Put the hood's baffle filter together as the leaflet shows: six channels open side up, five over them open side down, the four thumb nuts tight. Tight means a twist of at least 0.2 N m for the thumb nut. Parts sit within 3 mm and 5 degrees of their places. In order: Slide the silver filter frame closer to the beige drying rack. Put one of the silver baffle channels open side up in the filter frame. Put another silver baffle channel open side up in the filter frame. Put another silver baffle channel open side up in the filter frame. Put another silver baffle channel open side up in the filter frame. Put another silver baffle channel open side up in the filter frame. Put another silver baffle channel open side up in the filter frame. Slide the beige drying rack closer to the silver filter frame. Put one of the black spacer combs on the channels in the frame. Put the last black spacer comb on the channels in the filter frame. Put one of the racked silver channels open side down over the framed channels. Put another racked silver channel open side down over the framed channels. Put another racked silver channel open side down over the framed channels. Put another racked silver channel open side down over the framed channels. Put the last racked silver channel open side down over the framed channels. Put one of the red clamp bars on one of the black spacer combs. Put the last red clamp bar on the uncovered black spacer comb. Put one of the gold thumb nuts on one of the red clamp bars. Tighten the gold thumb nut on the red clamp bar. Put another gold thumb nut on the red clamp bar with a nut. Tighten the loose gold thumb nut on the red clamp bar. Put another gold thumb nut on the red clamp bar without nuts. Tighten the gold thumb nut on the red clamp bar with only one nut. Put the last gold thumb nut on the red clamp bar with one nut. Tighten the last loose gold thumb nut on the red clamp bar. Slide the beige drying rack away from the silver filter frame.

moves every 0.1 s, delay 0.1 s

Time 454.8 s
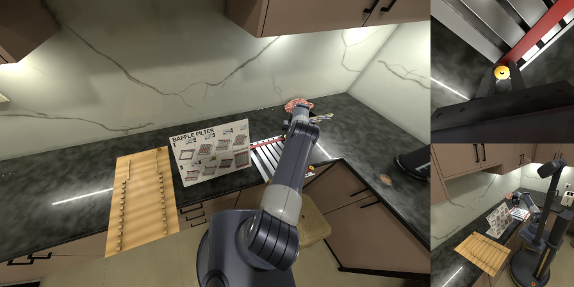C551 R620685411500600500403500523026e582599340 E500552

R500498499500500500507
hold
hold
R499500499500496500500
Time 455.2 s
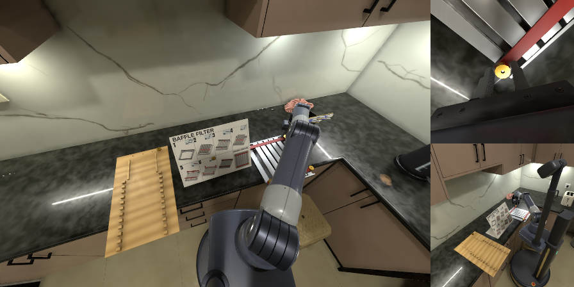C551 R620684411500600500403500524033e582599340 E500552

R499500499500478500500
R499499498500459500500
R499499498500449500500
R500499499500447500500
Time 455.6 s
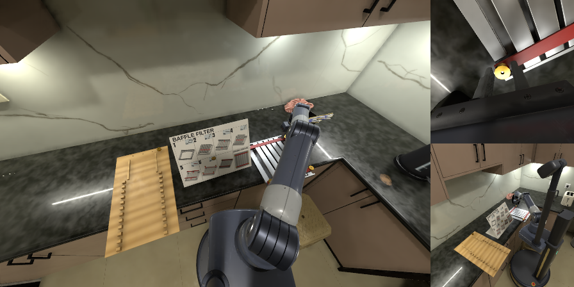C551 R620684411500600500402500482033e582599340 E500552

R500499499500448500500
R499499499500448500500
R499499499501448500500
R500499500501448500500
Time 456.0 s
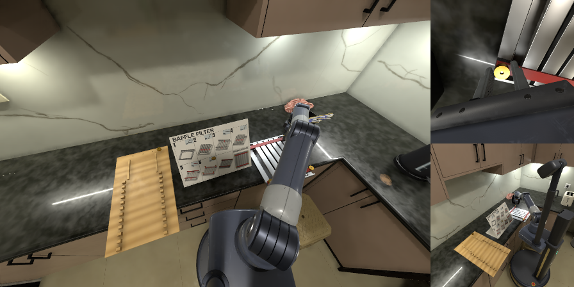C551 R620684411500600500444500417033e582599340 E500552

R500498499500447500500
R499499499500447500500
R499499500500448500500
R500499499500448499500
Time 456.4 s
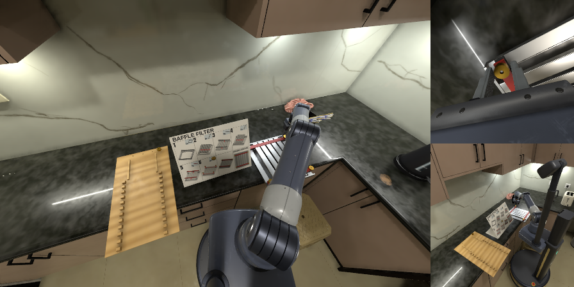C551 R620684411500600500520500402033e582598340 E500552

R500499499500448499500
R500499499500448500500
R500499499500447500500
R500499499500448500500
